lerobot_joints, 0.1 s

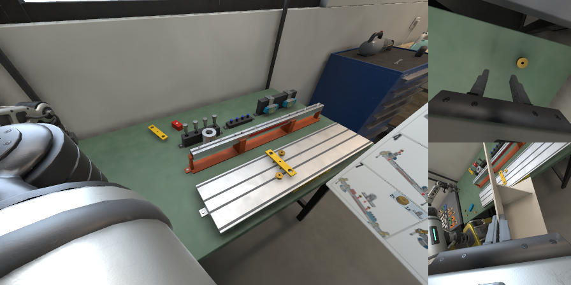R joints 116 48 -106 63 -33 92 -33, 508 -234 384, -7 70 -71, 77 -42 -48, 3. L joints 94 126 -116 76 -89 67 -67, 45 698 49, -2 4 -100, 32 95 3, 46. Torso joints 452. Base. Head 43 43. Camera 101 56 511, 54 50 -68, 68 -73 0
{"right_j1.pos": 115.6, "right_j2.pos": 47.7, "right_j3.pos": -105.6, "right_j4.pos": 63.0, "right_j5.pos": -32.6, "right_j6.pos": 92.2, "right_j7.pos": -32.6, "right_grip.pos": 2, "left_j1.pos": 93.7, "left_j2.pos": 125.7, "left_j3.pos": -115.6, "left_j4.pos": 76.4, "left_j5.pos": -89.4, "left_j6.pos": 66.8, "left_j7.pos": -66.8, "left_grip.pos": 42, "t1.pos": 452.0, "forward.pos": 0.0, "left.pos": 0.0, "turn_left.pos": 0.0, "pan.pos": 42.9, "tilt.pos": 42.9}

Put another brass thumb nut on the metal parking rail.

{"right_j1.pos": 115.6, "right_j2.pos": 47.7, "right_j3.pos": -105.5, "right_j4.pos": 62.9, "right_j5.pos": -32.4, "right_j6.pos": 92.5, "right_j7.pos": -32.5, "right_grip.pos": 0, "left_j1.pos": 99.5, "left_j2.pos": 120.2, "left_j3.pos": -119.1, "left_j4.pos": 59.4, "left_j5.pos": -85.1, "left_j6.pos": 68.0, "left_j7.pos": -78.5, "left_grip.pos": 42, "t1.pos": 452.4, "forward.pos": 0.0, "left.pos": 0.1, "turn_left.pos": 0.0, "pan.pos": 42.9, "tilt.pos": 42.9}
